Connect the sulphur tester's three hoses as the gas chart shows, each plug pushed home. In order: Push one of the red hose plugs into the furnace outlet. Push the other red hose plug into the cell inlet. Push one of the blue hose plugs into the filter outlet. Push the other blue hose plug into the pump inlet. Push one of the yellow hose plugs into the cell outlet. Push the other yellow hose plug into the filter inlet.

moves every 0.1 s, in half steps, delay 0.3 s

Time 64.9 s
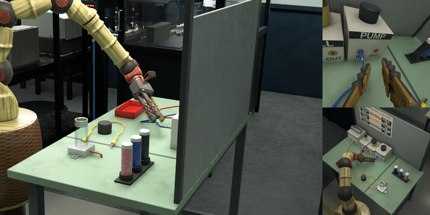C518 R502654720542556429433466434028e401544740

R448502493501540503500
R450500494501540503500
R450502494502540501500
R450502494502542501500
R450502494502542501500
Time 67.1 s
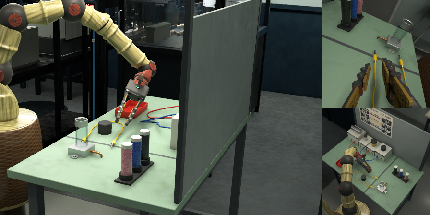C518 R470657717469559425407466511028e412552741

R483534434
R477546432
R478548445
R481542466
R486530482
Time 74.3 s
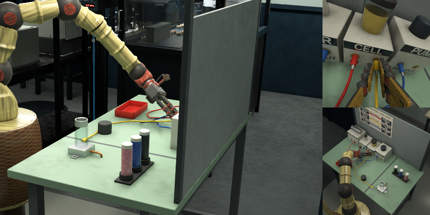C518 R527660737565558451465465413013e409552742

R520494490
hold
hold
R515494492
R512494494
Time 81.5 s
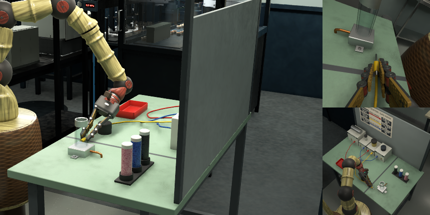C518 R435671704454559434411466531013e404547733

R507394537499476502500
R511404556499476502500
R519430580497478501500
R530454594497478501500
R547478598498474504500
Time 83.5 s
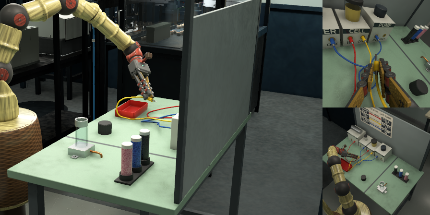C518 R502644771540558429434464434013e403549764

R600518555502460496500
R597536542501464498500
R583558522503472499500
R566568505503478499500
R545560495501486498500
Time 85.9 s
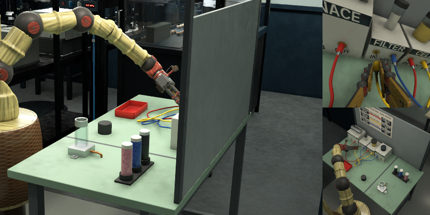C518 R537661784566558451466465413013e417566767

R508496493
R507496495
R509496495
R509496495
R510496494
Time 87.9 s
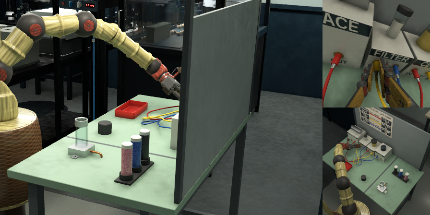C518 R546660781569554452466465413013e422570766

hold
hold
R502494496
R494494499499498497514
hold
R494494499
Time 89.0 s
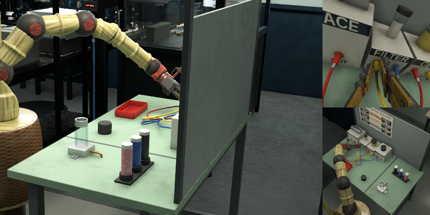C518 R545660781570553452467465412027e420569765

R486480502
R472462507
R455436516
R439424522
R427416527
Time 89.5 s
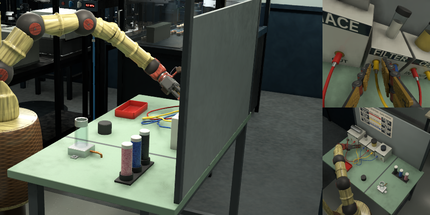C518 R542656782570553452467465412027e418566765

R423418527
R424424528
R430430526
R444444520
R460458514
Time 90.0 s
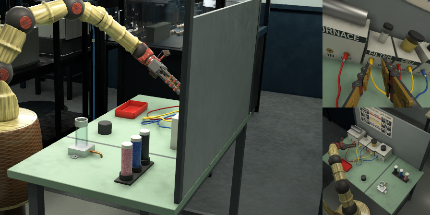C518 R524637790571553453467466412027e405550765

R480480506
R491492500
hold
hold
hold
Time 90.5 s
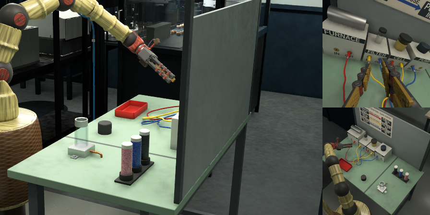C518 R517630793570553453467465412027e398544764

hold
hold
hold
hold
hold
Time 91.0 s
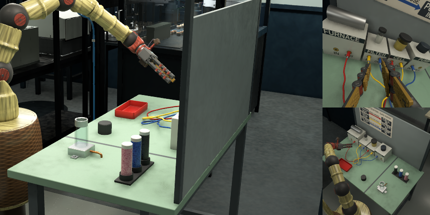C518 R517630793570553452467465412027e398544764

hold
hold
hold
hold
hold
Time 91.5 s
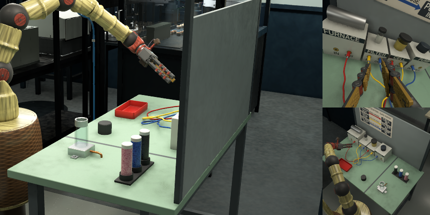C518 R517630793570553452467465412027e398544764

done
